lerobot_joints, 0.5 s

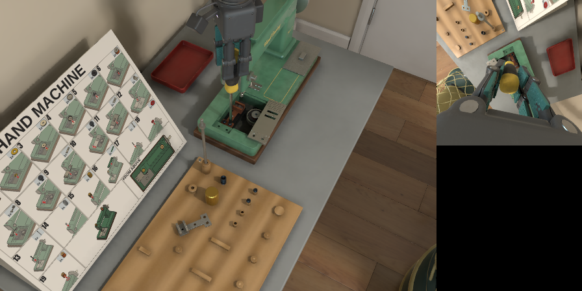R joints 113 15 70 69 116 86 14, 888 12 230, 0 0 -100, 56 -83 0, 28. Torso joints 530. Base. Camera 727 605 840, 17 -54 -82, -96 -29 -1
{"j1.pos": 112.7, "j2.pos": 15.3, "j3.pos": 69.5, "j4.pos": 68.7, "j5.pos": 115.6, "j6.pos": 85.8, "j7.pos": 14.4, "grip.pos": 25, "t1.pos": 529.9, "forward.pos": 0.0, "left.pos": 0.0, "turn_left.pos": 0.0}

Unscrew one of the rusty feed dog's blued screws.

{"j1.pos": 109.4, "j2.pos": 16.4, "j3.pos": 75.5, "j4.pos": 68.6, "j5.pos": 111.0, "j6.pos": 88.9, "j7.pos": -42.2, "grip.pos": 0, "t1.pos": 530.0, "forward.pos": 0.0, "left.pos": 0.1, "turn_left.pos": 0.0}
